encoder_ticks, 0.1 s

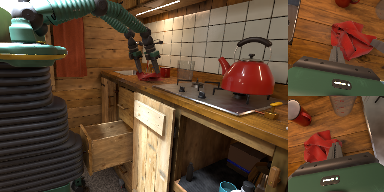R joints -9 67 4 48 -5 40 8, 759 -70 990, 42 7 -91, 9 -99 -4, 2. L joints -20 58 -9 67 1 37 21, 692 62 980, 34 3 -94, 9 -100 0, 2. Torso joints 736. Base. Camera 164 -1095 1117, 43 87 -25, 90 -43 4
1948,2809,2094,2592,1986,2505,2139,2,1822,2707,1944,2807,2057,2466,2283,2,736,0,0,2048

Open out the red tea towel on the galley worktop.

1948,2808,2094,2593,1986,2505,2139,1,1822,2706,1944,2808,2057,2465,2283,2,736,0,0,2048
